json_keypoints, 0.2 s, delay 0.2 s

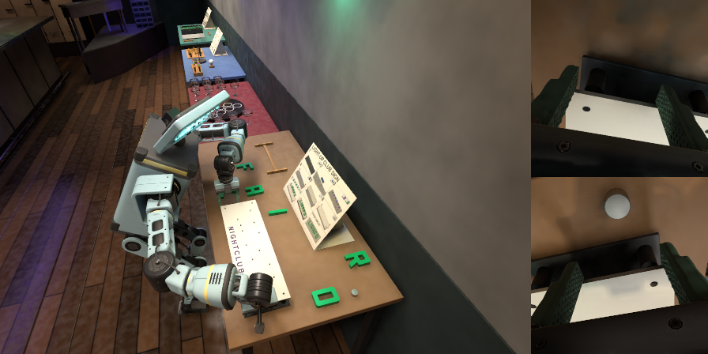R 395 -654 64, -4 22 -97, -99 -13 1, 74. L 325 -116 63, 2 -21 -98, 99 13 -1, 75. Base. Camera 371 -1143 1018, 10 78 -62, 99 -14 -2
{"right": {"points": [399.8, -680.7, 180.9, 441.8, -648.1, 63.5, 348.7, -660.0, 64.4]}, "left": {"points": [323.0, -90.3, 179.8, 372.3, -110.1, 62.2, 278.4, -122.0, 62.9]}, "base": [0.0, 0.0, 0.000]}

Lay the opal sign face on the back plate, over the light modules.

{"right": {"points": [401.9, -672.6, 182.2, 442.4, -634.4, 66.0, 349.7, -649.0, 66.8]}, "left": {"points": [323.9, -95.9, 183.4, 374.4, -120.7, 67.3, 280.4, -132.2, 67.5]}, "base": [0.0, 0.1, 0.000]}
